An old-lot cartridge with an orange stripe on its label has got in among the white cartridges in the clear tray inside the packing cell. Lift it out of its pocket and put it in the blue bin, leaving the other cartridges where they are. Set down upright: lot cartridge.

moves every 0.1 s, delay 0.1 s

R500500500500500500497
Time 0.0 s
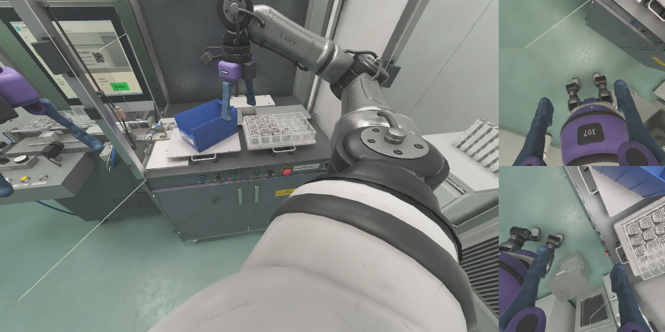C545 R492561357500600500559500581100e566538356 L424549291500600500559500581100e397511218

R502501502500501500500
R506503506501503501489
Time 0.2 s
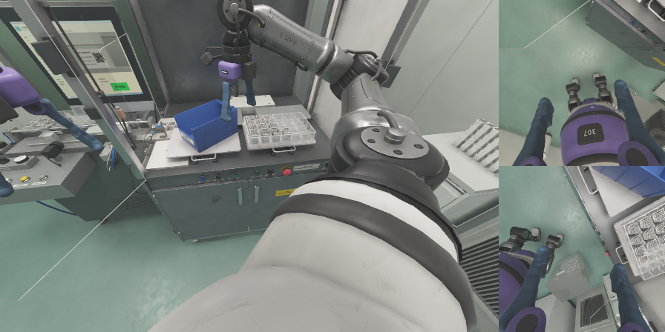C545 R493561358500600500559500581100e566538356 L424549291500600500559500581100e397511218

R513508514502508501500
R521512522504512502489
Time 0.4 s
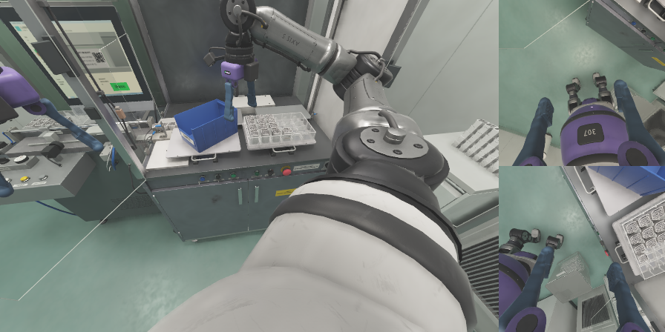C545 R494562360499600501562500578089e568538355 L424549291500600500559500581100e397511218

R526514527505515503500
R529515529505516503490
